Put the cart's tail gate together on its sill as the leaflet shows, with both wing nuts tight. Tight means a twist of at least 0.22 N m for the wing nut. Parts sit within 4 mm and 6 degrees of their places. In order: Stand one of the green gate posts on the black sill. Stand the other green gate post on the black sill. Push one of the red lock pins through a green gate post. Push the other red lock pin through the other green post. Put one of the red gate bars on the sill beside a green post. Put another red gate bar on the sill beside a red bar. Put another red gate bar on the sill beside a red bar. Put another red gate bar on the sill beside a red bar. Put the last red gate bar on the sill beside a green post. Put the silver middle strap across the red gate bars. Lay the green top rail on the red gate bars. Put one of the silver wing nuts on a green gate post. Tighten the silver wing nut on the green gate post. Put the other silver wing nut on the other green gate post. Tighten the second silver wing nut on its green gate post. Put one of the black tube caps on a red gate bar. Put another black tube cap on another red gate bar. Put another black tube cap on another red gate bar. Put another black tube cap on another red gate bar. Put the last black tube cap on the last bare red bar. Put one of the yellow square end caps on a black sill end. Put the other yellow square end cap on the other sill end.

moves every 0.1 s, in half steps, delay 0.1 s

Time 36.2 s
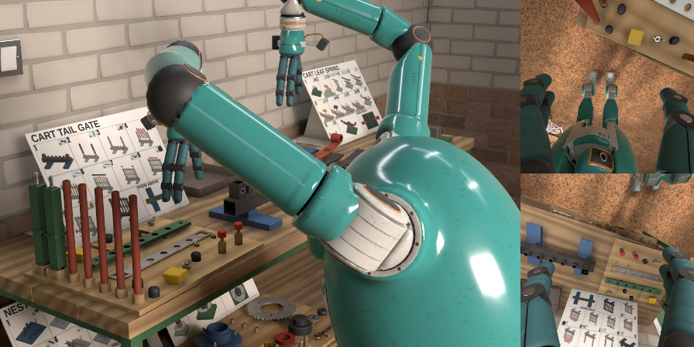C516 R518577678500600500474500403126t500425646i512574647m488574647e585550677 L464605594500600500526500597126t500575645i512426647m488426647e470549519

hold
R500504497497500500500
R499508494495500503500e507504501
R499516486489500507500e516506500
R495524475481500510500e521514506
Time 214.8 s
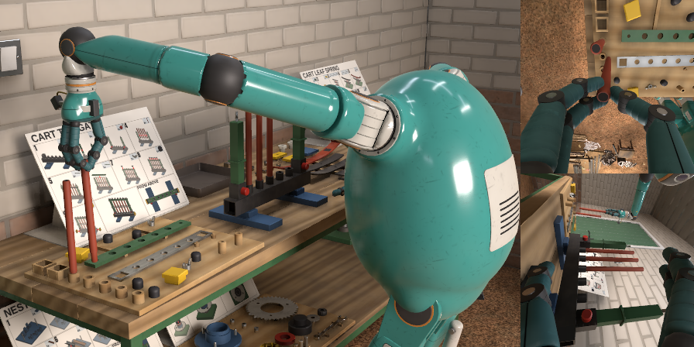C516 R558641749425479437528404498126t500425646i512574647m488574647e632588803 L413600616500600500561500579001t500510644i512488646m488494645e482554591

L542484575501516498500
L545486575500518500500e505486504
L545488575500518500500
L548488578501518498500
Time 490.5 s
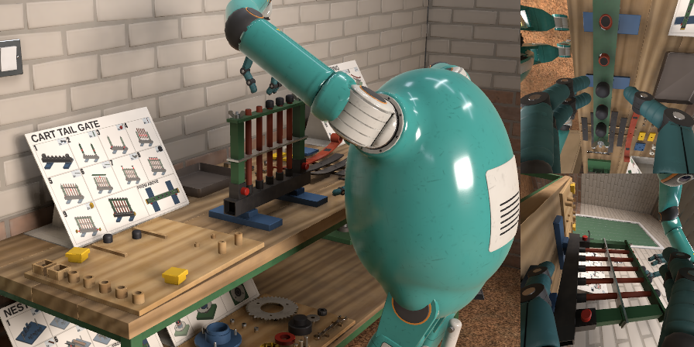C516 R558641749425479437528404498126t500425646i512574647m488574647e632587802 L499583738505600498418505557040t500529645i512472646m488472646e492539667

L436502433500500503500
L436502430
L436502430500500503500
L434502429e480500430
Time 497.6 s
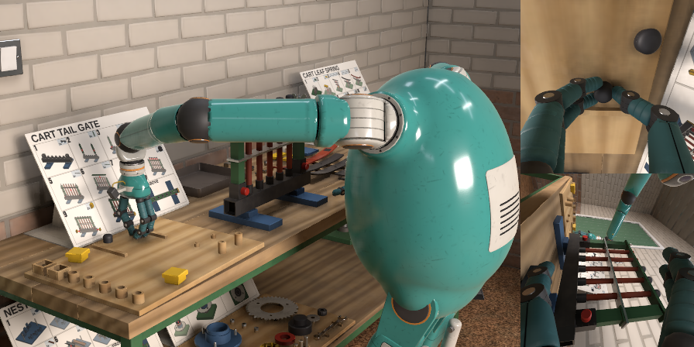C516 R558641749425479437528404498126t500425646i512574647m488574647e632587802 L423661682500600500418500557011t500513644i512486646m488482647e468581627

hold
L500498500
L500496500
L500490500
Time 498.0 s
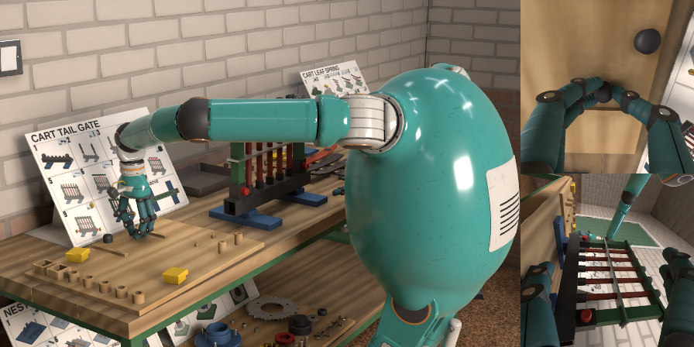C516 R558641749425479437528404498126t500425646i512574647m488574647e632587802 L423661682500600500418500557011t500513644i512487646m488482647e468581627

L500486500
L500480500
L498474499
L503466500
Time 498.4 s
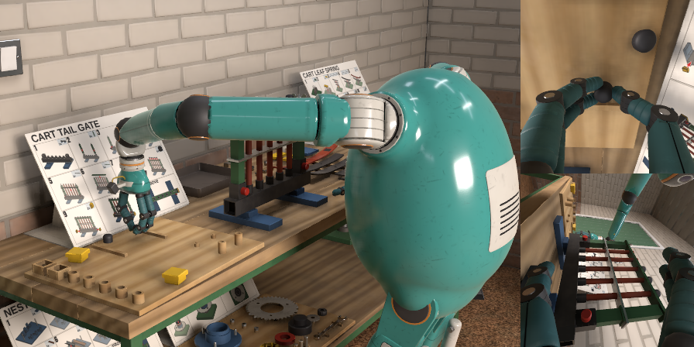C516 R558641749425479437528404498126t500425646i512574647m488574647e632587802 L423658682500600500418500557011t500513644i512487646m488482647e468580626

L507460501
L512450507
L517440511
L523430516
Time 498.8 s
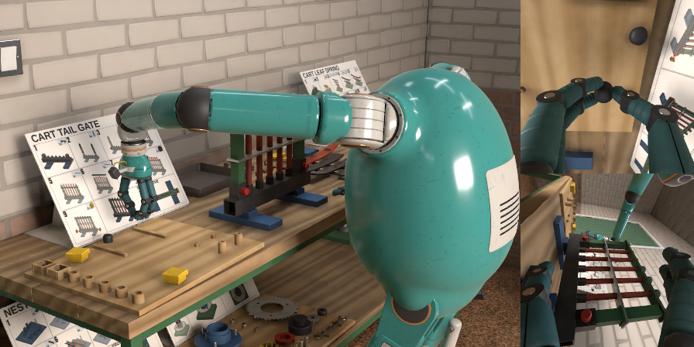C516 R558641749425479437528404498126t500425646i512574647m488574647e632587802 L425648683500600500418500557011t500513644i512487646m488482647e469575624

L528422523e506454502
L531418525
L532420521
L532420518500502500500
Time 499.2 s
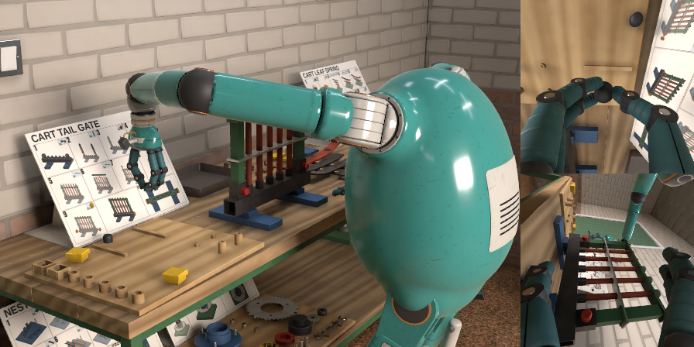C516 R558641749425479437528404498126t500425646i512574647m488574647e632587803 L431631687500600500418500557011t500513644i512487646m488482647e470566624

L531420515
L533422517
L537426517m500517493
L546430517
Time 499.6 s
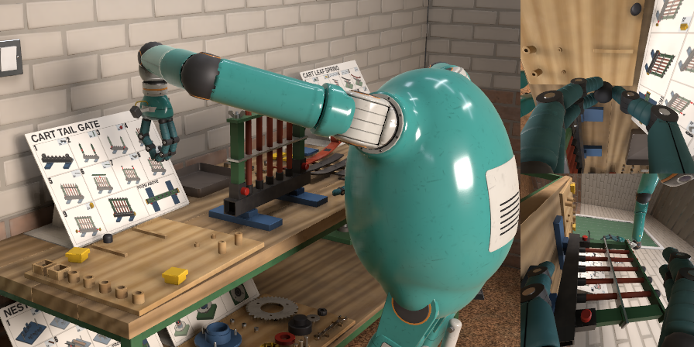C516 R558641749425479437528404498126t500425646i512574647m488574647e632587803 L438613691500600500419500558011t500513644i512487646m488482647e472558624

L556432520
L559432522
L558434524
L555440524
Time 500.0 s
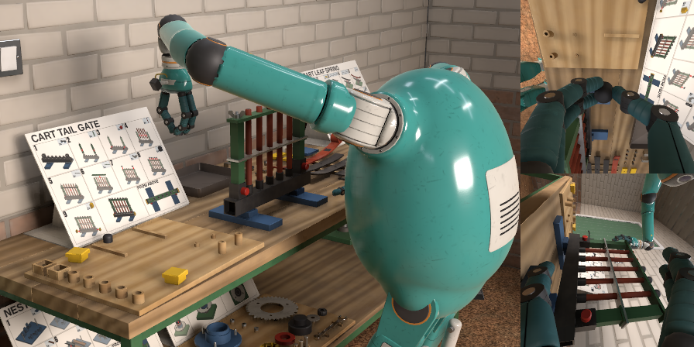C516 R558641749425479437528404498126t500425646i512574647m488574647e632587803 L450598695500600500419499558011t500513644i512487646m488482646e474551625

L555444524e516466518
L560450528498500499500
L565456535
L566474543
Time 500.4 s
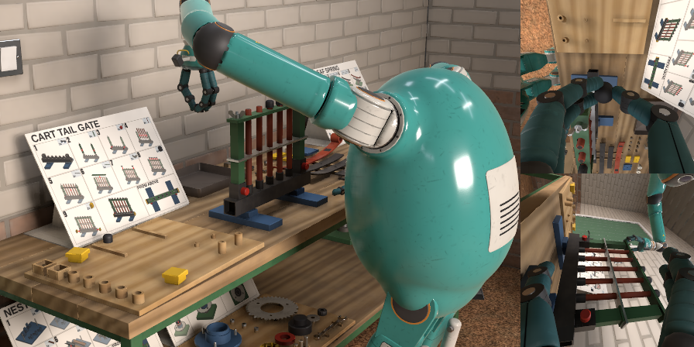C516 R558641749425479437528404498126t500425646i512574647m488574647e632587802 L463586701500600500419500558011t500513644i512487646m488482646e478544629

L565484553
L564494557
L566498559
L569500558
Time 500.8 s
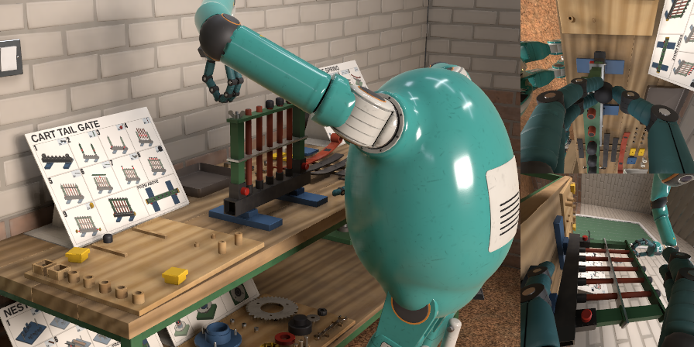C516 R558641749425479437528404498126t500425646i512574647m488574647e632587802 L477583713500600499419500558011t500513644i512487646m488482646e480540639

L568500556
L562502551
L553506546e521490543
L541508538
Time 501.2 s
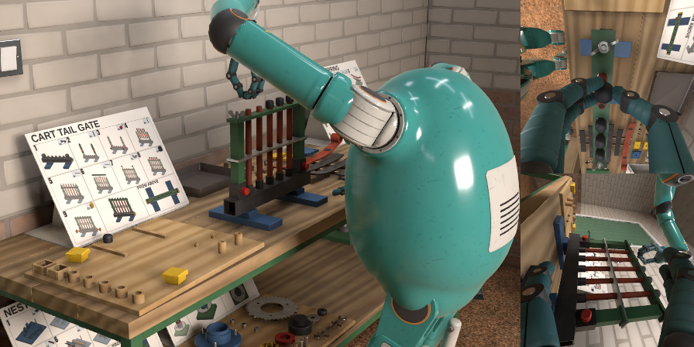C516 R558641749425479437528404498126t500425646i512574647m488574647e632587802 L491584725500600499419500558011t500513644i512488646m488482646e484539650

L529508531
L518510522
L511510514
L506508508
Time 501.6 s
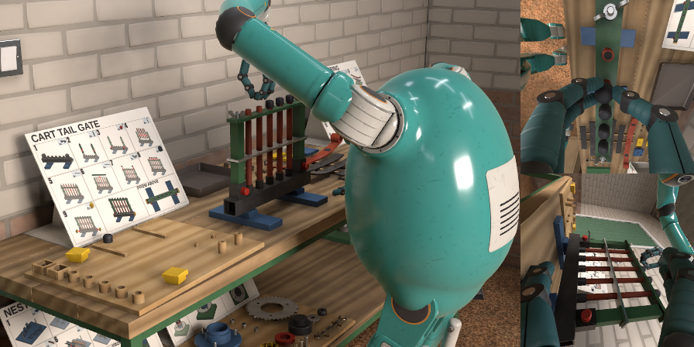C516 R558641749425479437528404498126t500425646i512574647m488574647e632587802 L497586731500600499419500558011t500513644i512488646m488482646e487538657

L505504507
L502502504
hold
hold
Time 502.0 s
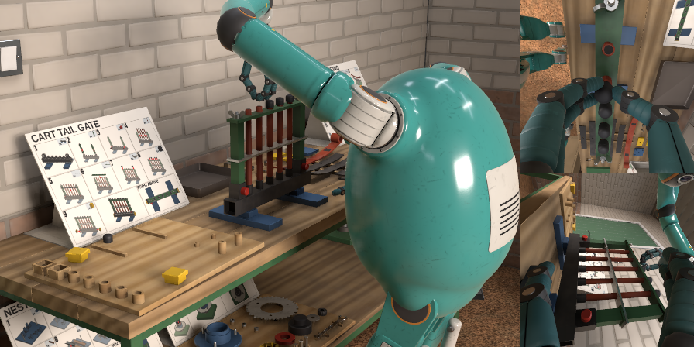C516 R558641749425479437528404498126t500425646i512574647m488574647e632587802 L498587732500600500419500558011t500513644i512488646m488482646e488538659

hold
Lt500484493i500510496m500518493
hold
L500502500
L500504500
L497506500500500497500
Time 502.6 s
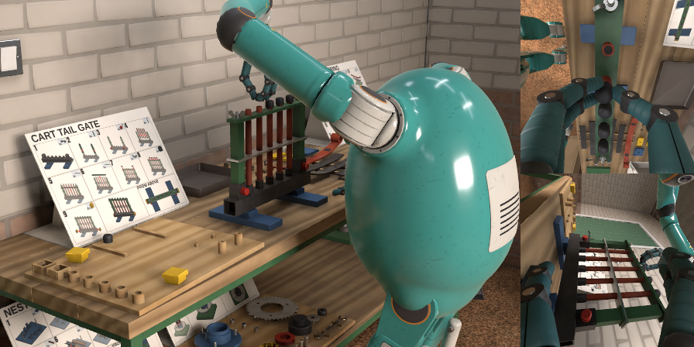C516 R558641749425479437528404498126t500425646i512574647m488574647e632587802 L498587732500600500419500558011t500513645i512488646m488482646e488539659

L497506500
L499506502501500496500
L502506501501500496500
L500506500
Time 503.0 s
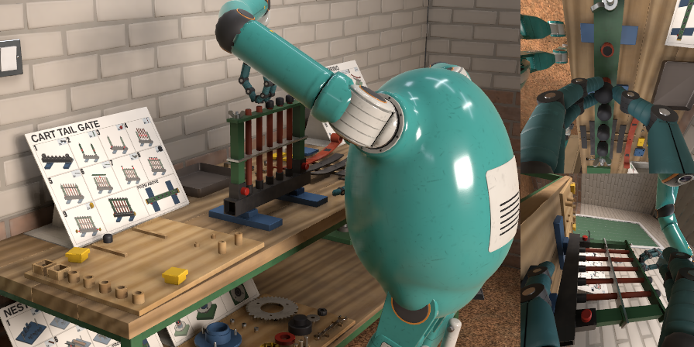C516 R558641749425479437528404498126t500425646i512574647m488574647e632587802 L498588732502600500419502558011t500513645i512488646m488482646e487540659

L498506499500500497500
L497506500
L499504502500500497500
hold
